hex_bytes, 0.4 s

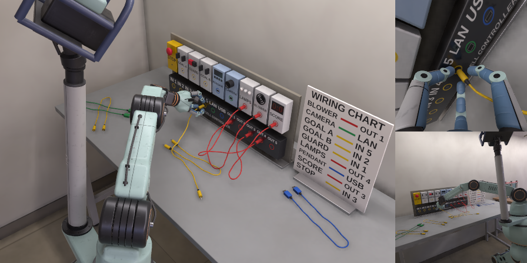R 4 963 1515, 68 53 51, -42 85 -32, 30, tips 0 -23 146, 20 11 146, -20 11 146. Base. Camera 1044, 0 59 81, 100 1 0

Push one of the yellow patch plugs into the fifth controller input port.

80C86E79CAAD7A27DBC8E8008117EC800800800800800800800800800
